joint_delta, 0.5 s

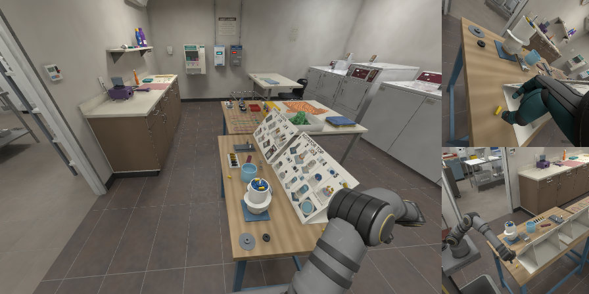R joints 44 41 -30 85 56 79 -127, 326 -354 106, 0 0 -100, 82 57 0, 19, tips 13 17 104, 13 62 105, 5 36 62. Torso joints 527. Base. Camera 27 148 719, 82 -9 -56, -11 -99 0

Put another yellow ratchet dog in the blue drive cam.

R498576516482542458463499t500500500i500499499m500500500 B500500500
